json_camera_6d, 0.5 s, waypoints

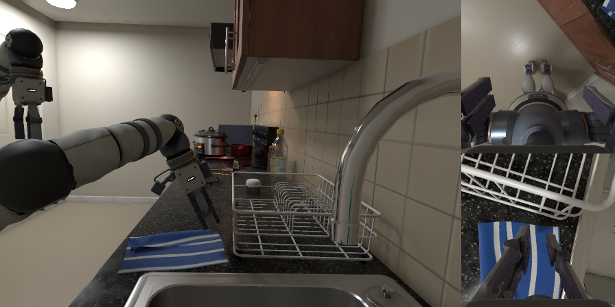R -46 158 596, 39 90 18, 26 7 -96, 24. L -495 -31 641, -3 99 12, 73 11 -68, 120. Camera 1221, 3 -99 -13
{"right": {"position": [-0.046, 0.158, 0.596], "rotation": [0.883, -0.419, 0.210, 0.265, 0.075, -0.961], "gripper": 0.024}, "left": {"position": [-0.495, -0.031, 0.641], "rotation": [0.687, -0.070, 0.723, 0.726, 0.107, -0.680], "gripper": 0.120}}

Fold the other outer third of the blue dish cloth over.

{"right": {"position": [-0.040, 0.161, 0.556], "rotation": [0.828, -0.507, 0.239, 0.281, 0.006, -0.960], "gripper": 0.024}, "left": {"position": [-0.495, -0.031, 0.641], "rotation": [0.687, -0.071, 0.723, 0.726, 0.109, -0.679], "gripper": 0.120}}
